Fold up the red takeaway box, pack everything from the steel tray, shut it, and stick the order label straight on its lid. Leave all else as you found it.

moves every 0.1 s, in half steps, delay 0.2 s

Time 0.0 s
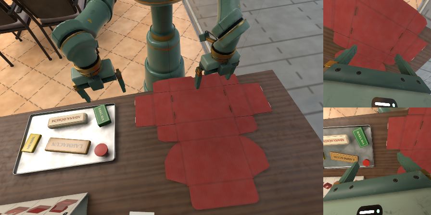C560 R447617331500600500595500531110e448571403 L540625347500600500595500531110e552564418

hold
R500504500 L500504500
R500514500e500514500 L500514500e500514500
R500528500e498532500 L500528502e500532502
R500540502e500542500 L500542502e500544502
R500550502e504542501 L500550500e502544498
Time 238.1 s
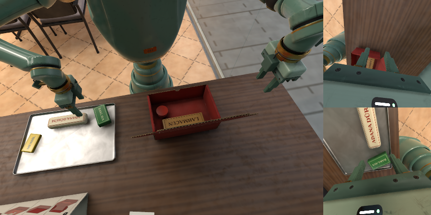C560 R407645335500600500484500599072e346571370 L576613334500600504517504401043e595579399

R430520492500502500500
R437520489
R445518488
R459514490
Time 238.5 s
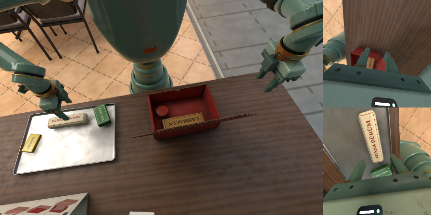C560 R394648333500600500484500599072e343564375 L576614334500600504517504401043e595579399

R473510494
R486504498
hold
hold
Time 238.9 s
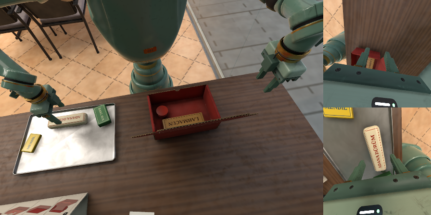C560 R386651331500600500484500599072e342561377 L576614334500600504517504401043e595579399

hold
R500506500
R502516502
R504528503
R504534501500500500503
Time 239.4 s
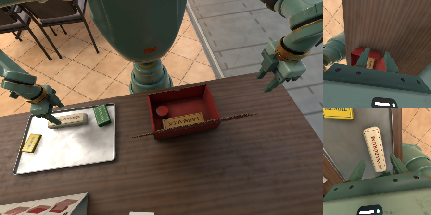C560 R386653331500600500485500599072e342562377 L576613334500600504517504401043e595579399

R502536500
R500534500500500500496
R500534500
R500534502
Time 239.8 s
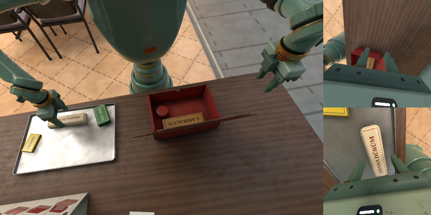C560 R386661331500600500485500599071e343567375 L576614334500600504517504401043e595579399

R500528502
R500520502
hold
hold
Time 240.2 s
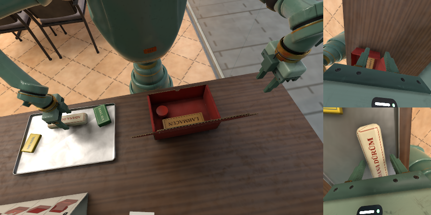C560 R386667332500600500484500599071e344570373 L576614334500600504517504401043e595579399

hold
R500500500500500500496
hold
R500500500500500500496
hold
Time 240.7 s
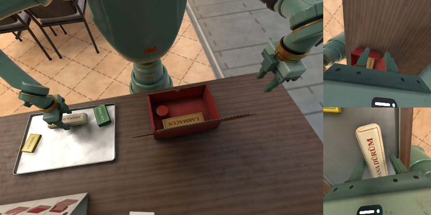C560 R386667332500600500484500599067e344571373 L576614334500600504517504401043e595579399

R500498502500500500496
hold
R500500500500500500496
R500500500
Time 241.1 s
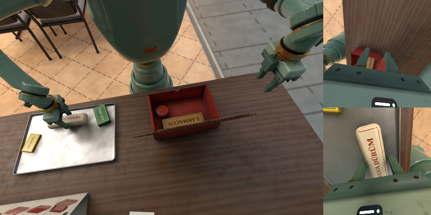C560 R386667332500600500484500599059e344570373 L576614334500600504517504401043e595579399

R500500500500500500496
hold
R500498502500500500496
hold
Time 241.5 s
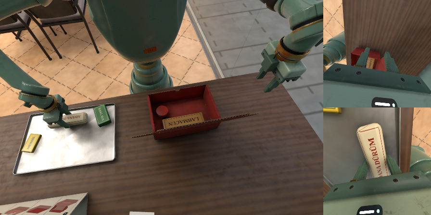C560 R386667331500600500484500599052e344571373 L576614334500600504517504401043e595579399

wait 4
R502490500
R502478500
R500464500
R500454500
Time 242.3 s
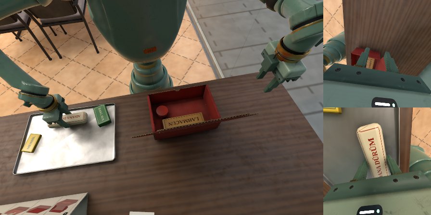C560 R386666332500600500484500599052e344570373 L576614334500600504517504401043e595579399

R506452501
R514452502
R528454502
R542456502
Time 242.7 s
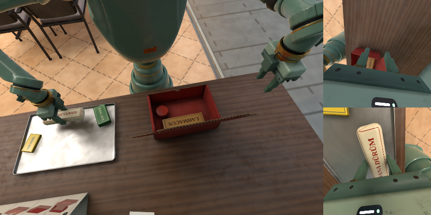C560 R388656332500600500484500599052e343564375 L576613334500600504517504401043e595579399

R556462502
R563464501
R566470502
R568474502
